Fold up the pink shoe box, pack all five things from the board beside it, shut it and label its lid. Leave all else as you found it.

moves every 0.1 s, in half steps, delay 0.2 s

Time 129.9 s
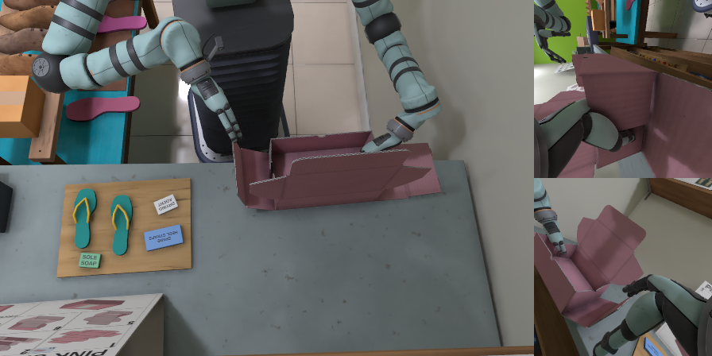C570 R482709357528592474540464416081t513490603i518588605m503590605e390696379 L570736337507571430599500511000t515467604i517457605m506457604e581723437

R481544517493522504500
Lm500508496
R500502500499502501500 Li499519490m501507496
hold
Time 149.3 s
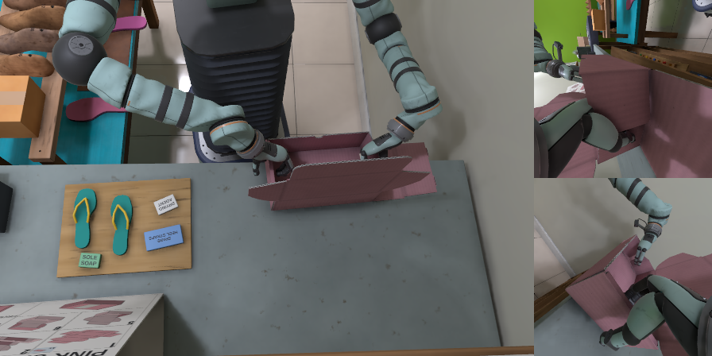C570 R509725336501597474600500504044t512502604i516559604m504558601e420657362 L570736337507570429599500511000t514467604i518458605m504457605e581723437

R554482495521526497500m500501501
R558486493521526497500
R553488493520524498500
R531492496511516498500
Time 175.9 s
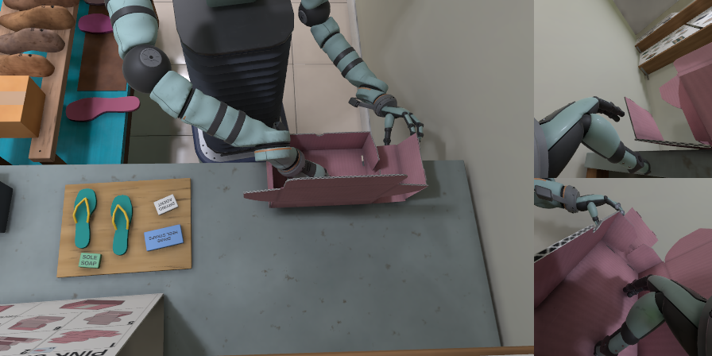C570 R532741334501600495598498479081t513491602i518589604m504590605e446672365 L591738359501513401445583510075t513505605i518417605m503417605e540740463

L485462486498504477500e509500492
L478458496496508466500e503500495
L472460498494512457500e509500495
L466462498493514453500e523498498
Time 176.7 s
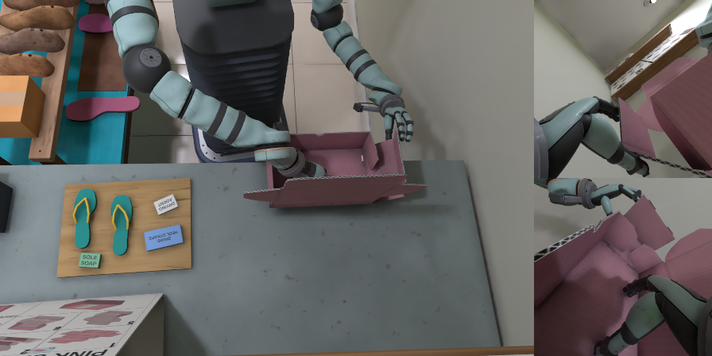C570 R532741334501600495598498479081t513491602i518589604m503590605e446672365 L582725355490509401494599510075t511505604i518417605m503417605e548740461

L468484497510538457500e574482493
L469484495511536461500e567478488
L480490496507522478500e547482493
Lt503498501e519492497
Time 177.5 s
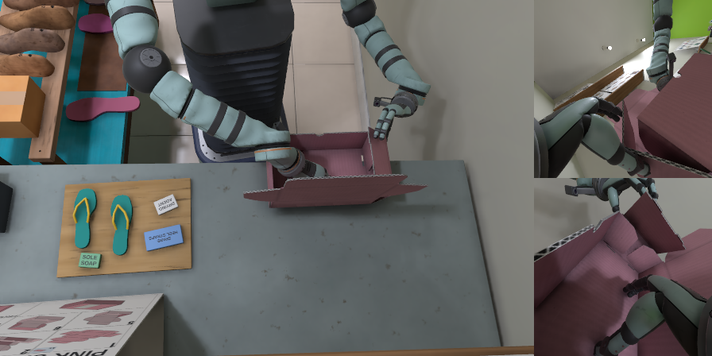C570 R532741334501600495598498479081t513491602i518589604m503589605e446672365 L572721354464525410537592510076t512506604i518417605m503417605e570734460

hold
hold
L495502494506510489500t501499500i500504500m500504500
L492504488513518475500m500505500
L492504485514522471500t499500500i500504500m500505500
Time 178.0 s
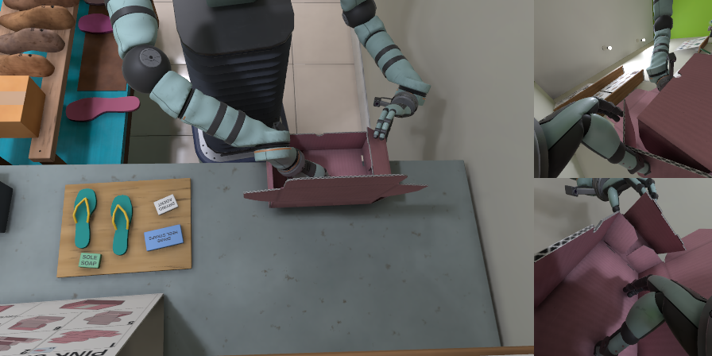C570 R532741334502600495598498479081t513491602i518589604m503590605e446672365 L572721354463526411538592511075t513505605i518417605m503417605e572733460

L492506485514522471500t500493501m500501500
L492506485514522471500t500481502i500509501m500503500
L492506485513520472500t501470500i500516501m500507500
L496504490508512485500t501473500
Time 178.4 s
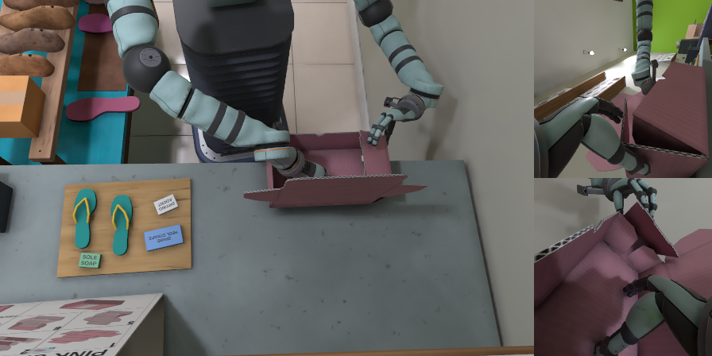C570 R532741334501600495598498479081t513492602i518589604m503590605e446672365 L570723352457541419556582512070t512504604i517422605m504422605e581728456

Lt501481497i500512499m500507499
Lt501483495i500515497m500514499
Lt500492497i500512497m500515499
Lt500501500i500505499m500510500
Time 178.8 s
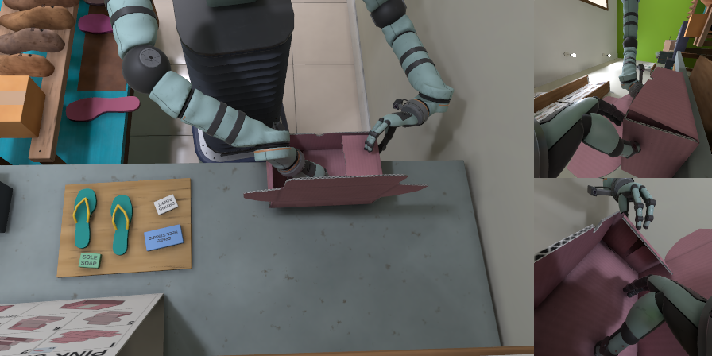C570 R532741334502600495598497479081t513491602i518589604m503590605e446672365 L569724350456551426567574511035t513480606i517436606m504429605e586724452

Lt500502500i500503499m500505500
Lt501502500
Lt501501500i500503500
Rm502491502 Li500502500
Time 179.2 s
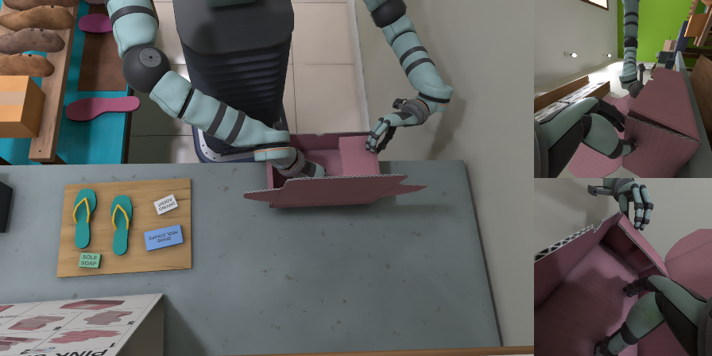C570 R532741334502600495598498479081t513492602i518589604m503590605e446672365 L569724350456551426567574511021t512476604i517442605m504443605e586724452

Lt500502500
Lt500502501i500501500m500499501
hold
Rt503502501 Lt500503501i501498501m500497501
Lt500508500i501492500m500492500
Lt500513500i501485500m500487500
Rm501492502 Lt500517500i500478498m500484500
Lt500513500i500480498m500487500
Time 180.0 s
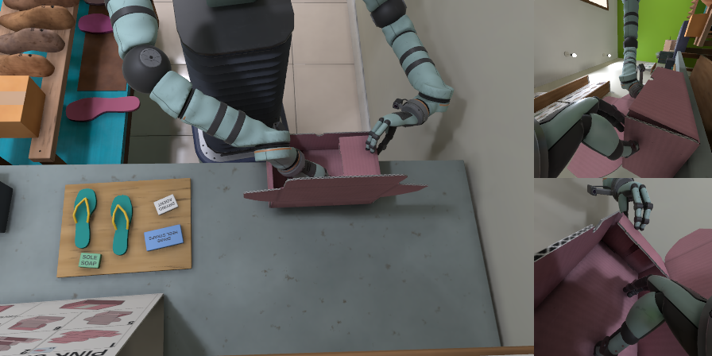C570 R532741334502600495598498479081t513491602i518589604m504589605e446672365 L569724350456551426567574511033t512483605i518437606m504438605e586724452

Rt503503500 Li500485498
Rm501493502
Li500498500
L499498499i500505501
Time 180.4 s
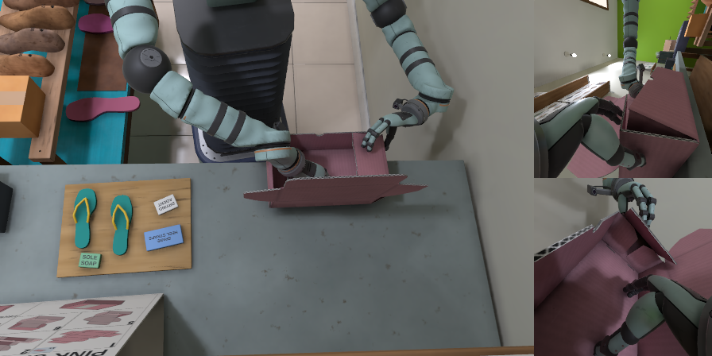C570 R532741334501600495598498479081t513491602i518589604m503589605e446672365 L569724350456551426567574511066t512498605i518414604m503423606e586724452

Lt501500500i500509502
Li500509502
Li500508501
Li500506500
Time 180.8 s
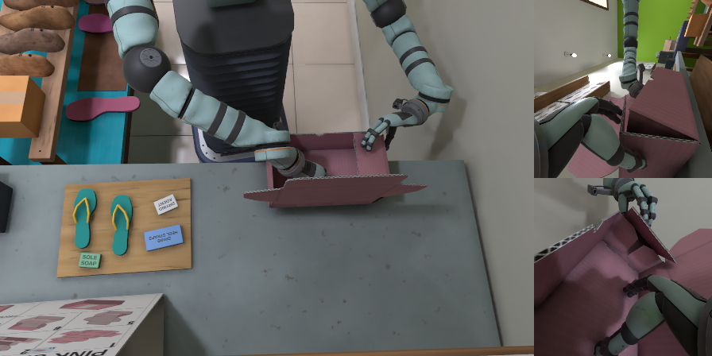C570 R532741334501600495598498479081t513491602i518589604m503590605e446672365 L569724350456551426567574511066t512499604i518417604m503423605e586724452

Li500505500
hold
Lt501499500
Rm502492503
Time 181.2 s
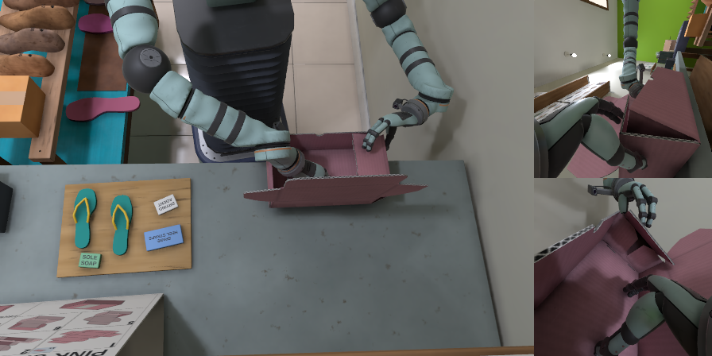C570 R532741334501600495598498479081t513491602i518589604m503590605e446672365 L569724350456551426567574511063t512499604i518424605m503423605e586724452

Li500501500
hold
Li500500501
hold
Lt502498501i500499501
Li501500500
hold
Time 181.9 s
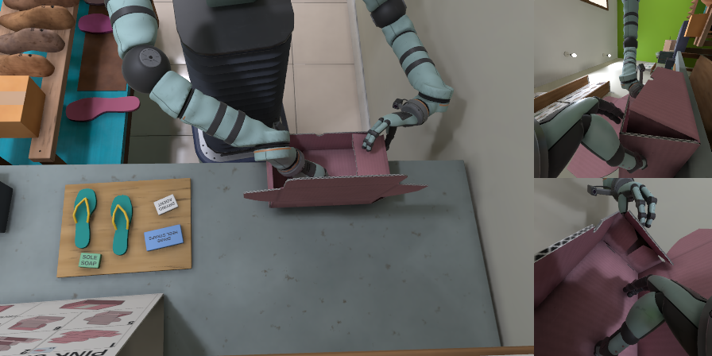C570 R532741334502600495598497479081t513491602i518589604m504590605e446672365 L569724350456551426567574511063t512499604i517424606m503423605e586724452

Rm501492502 Li500500499
hold
Lt501499500i500499499
hold
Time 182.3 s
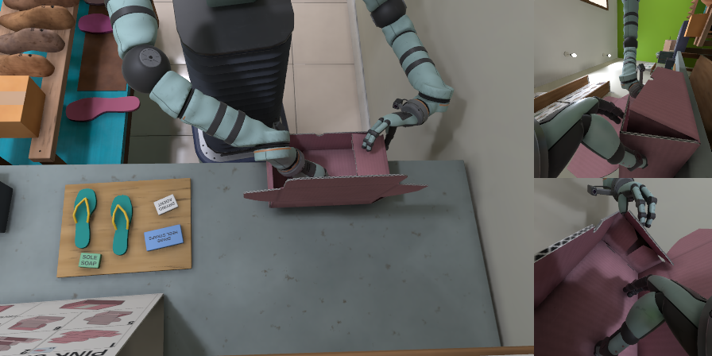C570 R532741334502600495598498479081t513491602i518589604m504590605e446672365 L569724350456551426567574511063t513499605i518423605m503423605e586724452

hold
Lt501499499
hold
hold
Li500501501
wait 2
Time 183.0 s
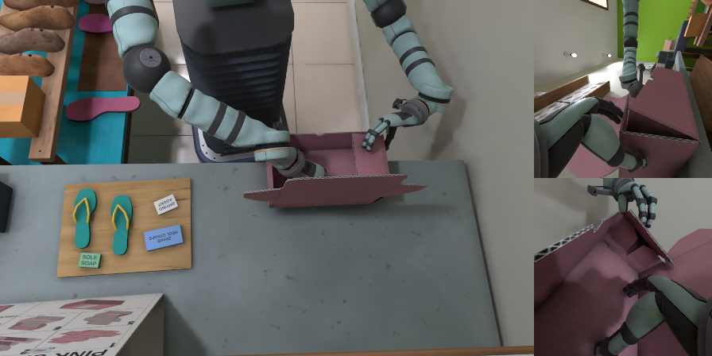C570 R532741334501600495598498479081t513491602i518589604m504590605e446672365 L569724350456551426567574511063t513498604i518422605m503423605e586724452

hold
Lt500500501
hold
hold
hold
Lt500499500
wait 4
Lt499499500
Li500501500
Li500501499
hold
hold
Li500501500
hold
L496500498503502495500t500501500i500508501m500505500
L492500494511506488500
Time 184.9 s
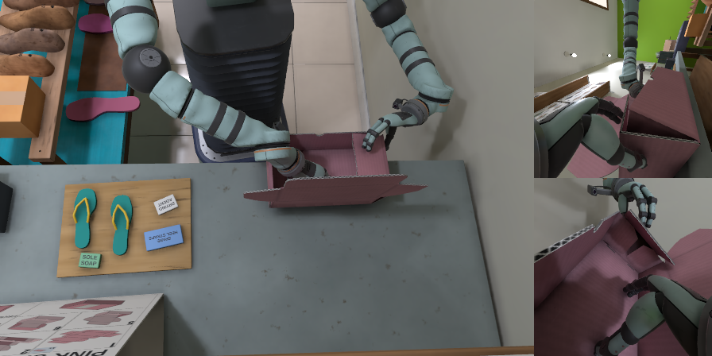C570 R532741334501600495598498479081t513491602i518589604m503590605e446672365 L569724350456551426567574511063t512499605i518423605m503423605e586724452

L489500491515508481500i500502501m500505500
L486500491517510480500t501495501i500502500m500501500
L486498491515510481500t501491501i500503500m500501500
L487498488515510481500
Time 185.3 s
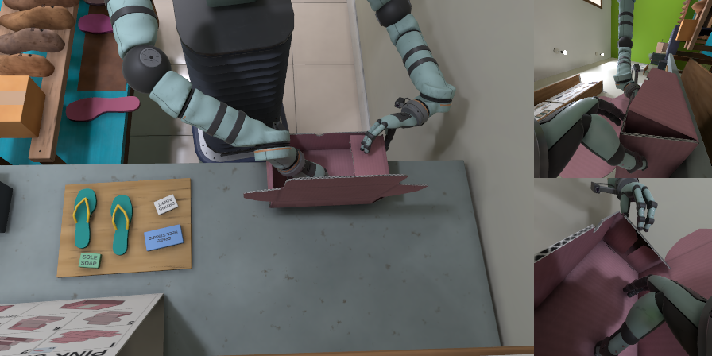C570 R532741334501600495598498479081t513491602i518589604m503590605e446672365 L568725349458561433574565513060t512500605i518427606m504428606e591719449

L487500488517510480500t500493500i500504500
Rt504502500 L489502488514508477500i500505500
L491502487511506474500t499495500i500506500
L494504484510506469500
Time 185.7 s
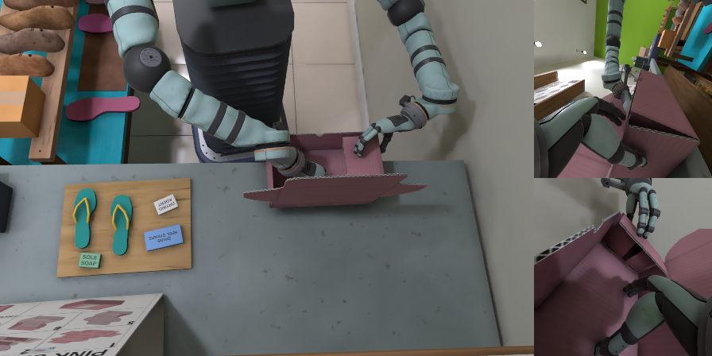C570 R532741334501600495598498479081t513491602i518589604m503590605e446672365 L565725348463573443583554514057t513497605i518427605m504428606e595714445

L497510484509506465500t500496500i500506500
L499516484511506464500t500495500i500509500m500502499
Rm502491502 L502522485515504465500t500495499i500512500m500503499
L507534481520504466500t500494500i500515501m500505500
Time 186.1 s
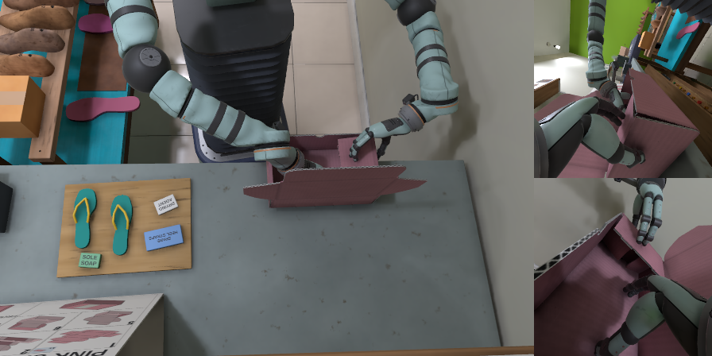C570 R532741334501600495598498479081t513492602i518589604m503590605e446672365 L564725346477584450593534513055t513493605i517423605m504428606e599707439

L511546479524502470500t500494499i501517500m500506500
L518556478523500474500t500493499m501507501
Rm504489502 L525568477523498477500t500493499i501520500m501508501
R505506488501500501500 L505508488501500501500t500493499i501522500m501510502
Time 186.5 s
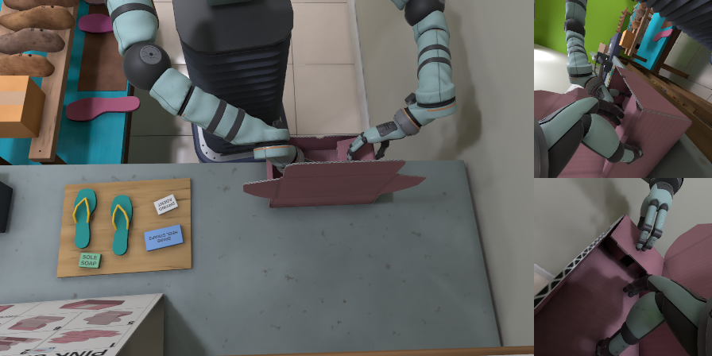C570 R532741335501600495598498479081t512493602i518589604m502591605e446672366 L564726345492592461598514512050t513487605i516421604m503427603e600699431

Lt500493499i501523500
R503508495501500501500 Lt500488497m500508500
Rm500496501 Lt501486498i500506500m500507500
R490508506t499501500m499499501 Lt500487497i500507499m500507499
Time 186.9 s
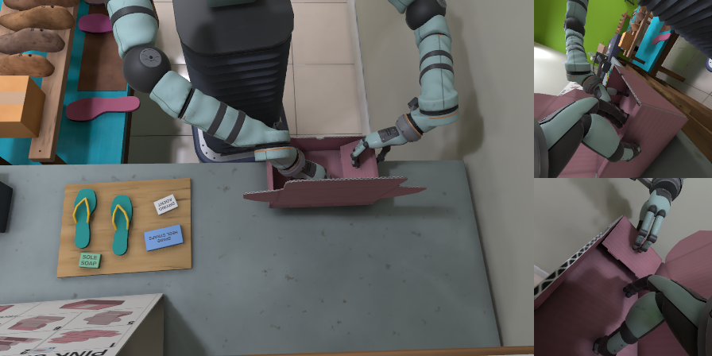C570 R533741333502600495598497479081t517492602i518589604m507584606e446672365 L565727343490593464598514511033t513483604i517439604m504435604e600699429

Rm499500501 Lt501491499m500504500
Rt499501500m499501501 Lt500494499i500506499
R497508503m498503501 Lt500497500i500504500
Rm498504501 Lt500499500i500502501m500499501
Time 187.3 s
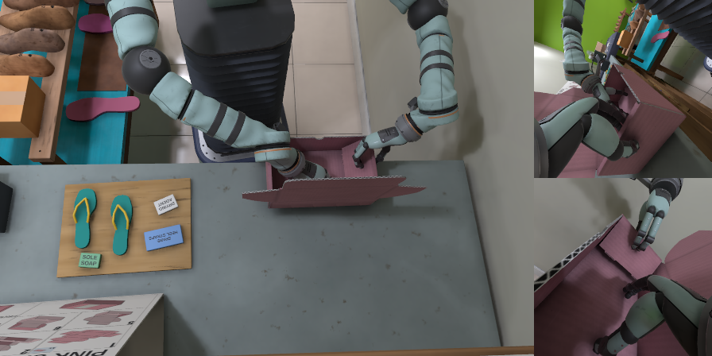C570 R533741334502600495598497479081t516493602i518589604m507583606e445672365 L565727343493593464599512511024t514479604i517442604m504443604e600698430

Rm498505501 Lt499500500
Rm497506500 Lt499500500i501501500
Rm497507500 Lt500501500
Rt499500500m496508499 Lm500499500
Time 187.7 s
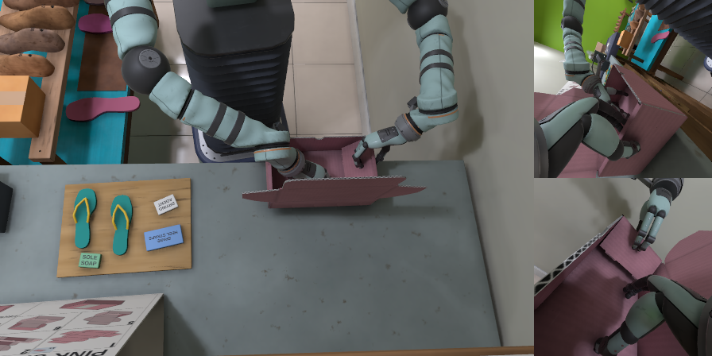C570 R532741334502600495598497479081t515493602i518589604m506584606e445672365 L565727343493593464599512511027t514482605i517442606m504443605e600698430

Li500501500
Rm497507499 Lt499500500
Rm498504500 Lm500499500
Li500501500
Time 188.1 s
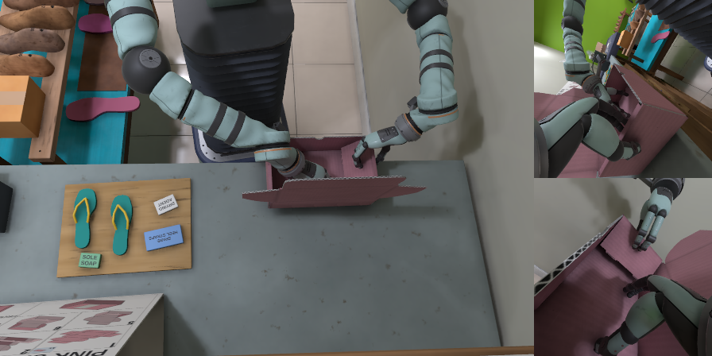C570 R532741334501600495598498479081t515493602i518589604m503590605e446672365 L565727343492593464599512511028t514483605i518442605m504442605e600698430

Rm499501500 Lt500501500
hold
Rm500499500
Rt498501500m501499500 Li500495500m500496500
Rm501498500 Lt500506500i500488499m500491500
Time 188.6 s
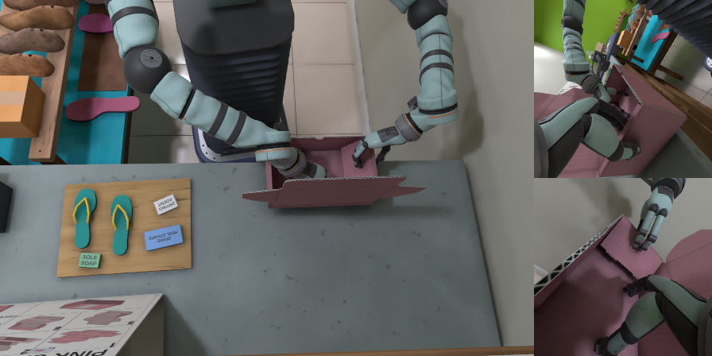C570 R533741334501600496598498479081t515493602i518589604m502593605e446671365 L565727343492593464599512511030t513484605i518442606m504441605e600698430

Rt498501501m501498501 Lt500507500i500485499m500490500
Rm501497501 Li500487499
Rm502497501 Li500492499
Rm502497501 Lt500502500
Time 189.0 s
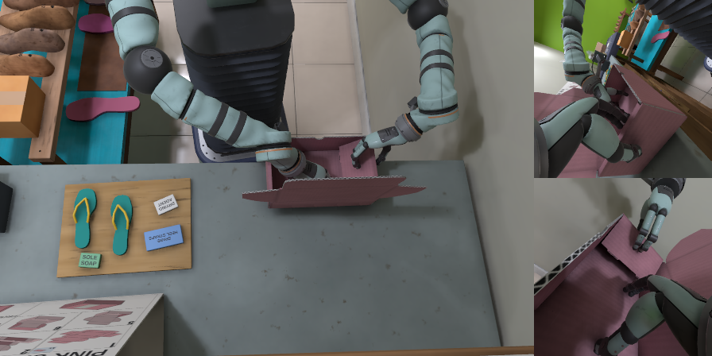C570 R533741334501600496598498478081t515492602i518589604m502592605e446671365 L565727343492593464599512511042t513488605i518432605m503433605e600698430

Rm502496501 Li500503501
Rt497502500 Li500506501
hold
Rm502495501 Li500504500
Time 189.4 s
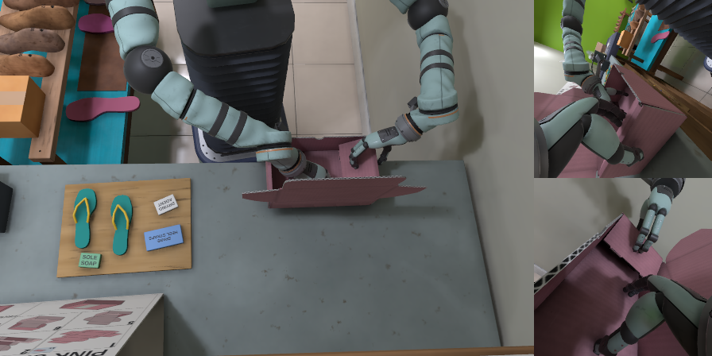C570 R533741334501600496598498478081t515493603i518589604m503592605e446671365 L565727343492593464599512511051t513491605i518424604m503430605e600698430

Li500504500
Rm502494501
Li500504500
Rt496501500m501494501
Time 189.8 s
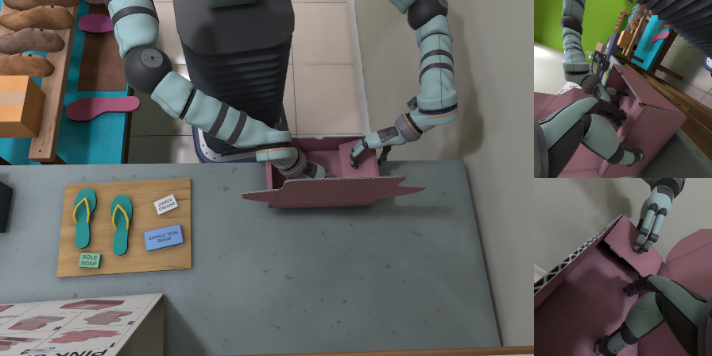C570 R533741334501600496598498478081t515493602i518589604m503592605e446671365 L565727343492593464599512511049t513491605i518429605m503430605e600698430

hold
Rm501494502
Li500503500
Rt496502500m501494502
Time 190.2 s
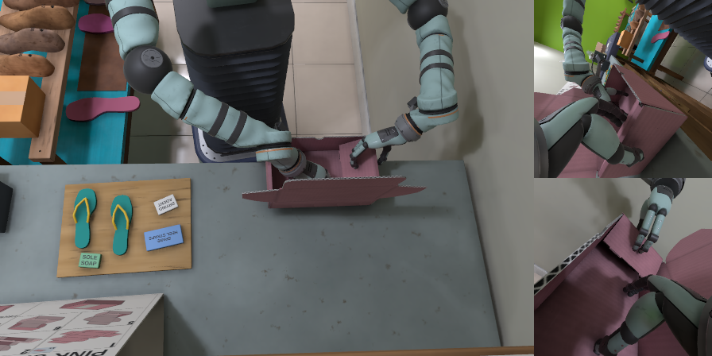C570 R533741334501600496598498478081t514493602i518589604m504591605e446671365 L565727343492593464599512511049t513491605i518430605m503430605e600698430

hold
hold
Rm501493501
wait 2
Rt496502500m500493501
hold
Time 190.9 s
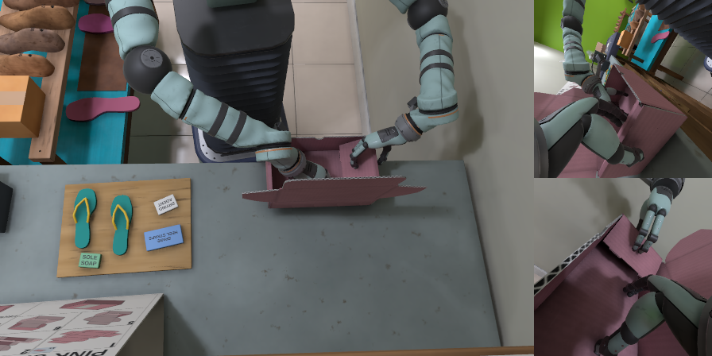C570 R533741334501600496598498478081t513493602i518589604m503590605e446671365 L565727343492593464599512511048t513491605i518431605m503430605e600698430

hold
hold
hold
Li501502500
hold
hold
hold
hold
hold
Li499501500
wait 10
Li501501501
hold
hold
hold
Li500501499
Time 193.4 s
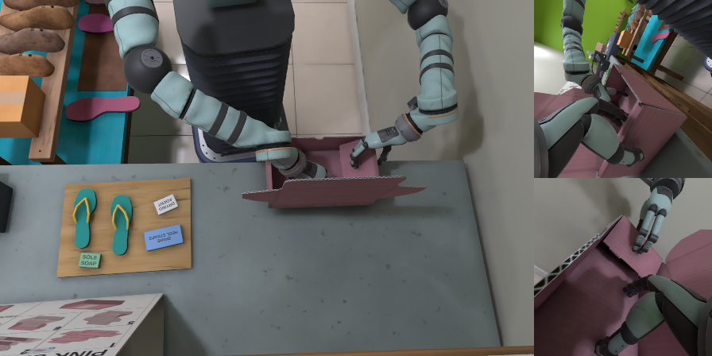C570 R533741334501600496598498478081t513493602i518589604m503590605e446671365 L565727343492593464599512511048t513491605i518430606m503430605e600698430

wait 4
Li499501500
hold
hold
hold
